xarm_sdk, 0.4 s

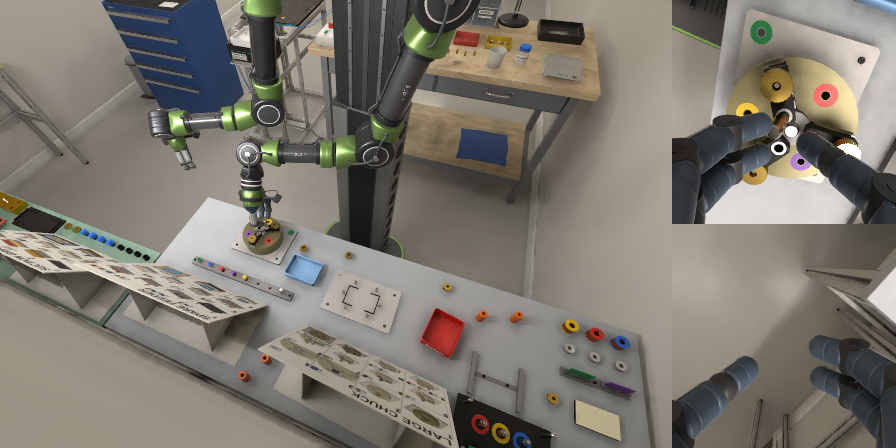R 276 -579 963, -1 0 -100, 64 77 0, 34, tips 0 -26 146, 12 25 147, -12 25 146. L 365 -147 975, -3 -1 -100, 95 31 -3, 16, tips 0 17 145, 12 -17 147, -12 -16 147. Base. Camera 762 405 1808, -48 -32 -81, -50 86 -4
right.set_servo_cartesian([276.0, -578.8, 962.5, -179.9, -0.4, 140.3])
right.set_gripper_position(228)
right.move_thumb(0.0, -26.0, 145.6)
right.move_index(11.5, 24.9, 146.5)
right.move_middle(-11.5, 24.7, 146.2)
left.set_servo_cartesian([365.0, -147.1, 974.6, -178.4, -0.1, 108.3])
left.set_gripper_position(109)
left.move_thumb(0.0, 17.1, 145.3)
left.move_index(11.5, -16.6, 146.6)
left.move_middle(-11.5, -15.9, 146.6)
base.move(0.0, 0.0, 0.0)

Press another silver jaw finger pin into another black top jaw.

right.set_servo_cartesian([275.9, -578.8, 962.5, -179.9, -0.4, 140.3])
right.set_gripper_position(231)
right.move_thumb(0.0, -26.6, 145.5)
right.move_index(11.5, 24.6, 146.5)
right.move_middle(-11.5, 24.1, 146.1)
left.set_servo_cartesian([357.5, -149.6, 974.5, -178.5, 0.0, 108.2])
left.set_gripper_position(23)
left.move_thumb(0.0, 10.3, 145.3)
left.move_index(11.5, -9.4, 146.7)
left.move_middle(-11.5, -8.8, 146.7)
base.move(0.0, 0.1, 0.0)
